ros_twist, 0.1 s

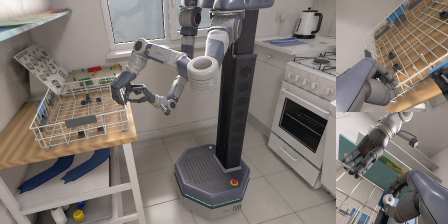R 493 61 909, 100 7 0, 0 0 100, 20, tips 15 30 124, 23 64 125, 6 64 125, -11 43 56, -22 42 51. L 515 162 938, 0 0 -100, -100 -7 0, 0, tips 15 -39 124, 21 -54 125, 4 -55 125, -13 -53 121, -27 -52 109. Base. Camera 496 989 1328, -18 -85 -50, -97 24 -6

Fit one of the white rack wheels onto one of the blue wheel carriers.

right_twist: {linear: {x: 0.000, y: 0.000, z: 0.020}, angular: {x: 0.00, y: 0.00, z: 0.00}}
right_gripper: {position: 0.004}
right_thumb: {thumb_x: 0.000, thumb_y: 0.000, thumb_z: 0.000}
right_index: {index_x: 0.000, index_y: 0.000, index_z: 0.000}
right_middle: {middle_x: 0.000, middle_y: 0.000, middle_z: 0.000}
right_ring: {ring_x: 0.000, ring_y: 0.000, ring_z: 0.000}
right_little: {little_x: 0.000, little_y: 0.000, little_z: 0.000}
left_twist: {linear: {x: 0.000, y: 0.000, z: 0.000}, angular: {x: 0.00, y: 0.00, z: 0.00}}
left_gripper: {position: 0.000}
left_thumb: {thumb_x: 0.000, thumb_y: 0.000, thumb_z: 0.000}
left_index: {index_x: 0.000, index_y: 0.000, index_z: 0.000}
left_middle: {middle_x: 0.000, middle_y: 0.000, middle_z: 0.000}
left_ring: {ring_x: 0.000, ring_y: 0.000, ring_z: 0.000}
left_little: {little_x: 0.000, little_y: 0.000, little_z: 0.000}
cmd_vel: {linear: {x: 0.000, y: 0.000}, angular: {z: 0.00}}
